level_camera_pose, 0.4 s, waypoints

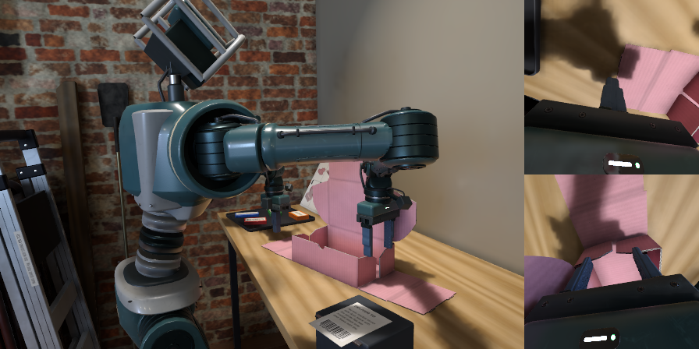R 280 319 846, 1 100 1, -81 2 -59, 71. L 36 363 1176, 2 100 -3, 58 -4 -81, 0. Base. Camera 404, -1 14 99, 100 4 0
R570580462501600501419502441071 L509591544502600497558496419000 B500500500

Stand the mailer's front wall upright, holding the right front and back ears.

R570582461500600500419501442072 L508594544502600497559496419000
